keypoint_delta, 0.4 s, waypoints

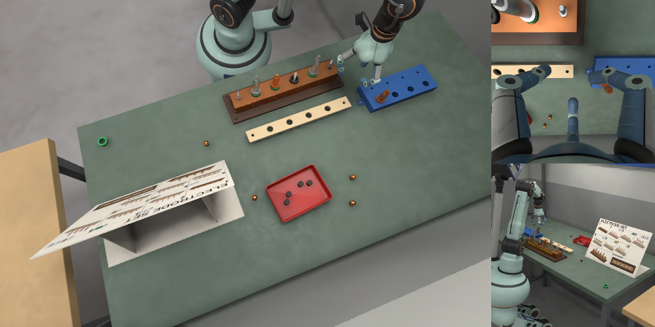R 321 623 484, 1 100 3, 99 0 -16, 58, tips 0 -46 147, 29 17 136, -28 16 135. Base. Camera 760, -2 95 30, 100 2 0

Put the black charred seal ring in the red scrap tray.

R451490513514499496483500501t500515491i496498496m504497497 B500500500
